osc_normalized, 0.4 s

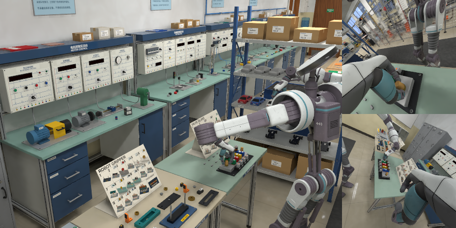R 597 -401 384, 0 0 -100, 17 99 0, 22, tips 24 29 133, 25 88 135, 9 54 92. L 445 252 68, -1 1 -100, 36 93 1, 15, tips 22 -32 153, 24 -79 155, 9 -56 83. Base. Camera -1105 1653 1169, 81 -49 -34, -52 -86 0

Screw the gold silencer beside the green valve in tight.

[0.000, 0.000, 0.000, 0.000, 0.000, 0.000, 0.63, 0.000, 0.000, 0.000, 0.000, 0.000, 0.000, 0.000, 0.000, 0.000, 0.000, 0.000, 0.000, 0.000, 0.000, 0.000, 1.00, 0.008, -0.082, -0.013, 0.010, 0.080, -0.015, 0.000, 0.000, 0.006, 0.000, 0.000, 0.000]
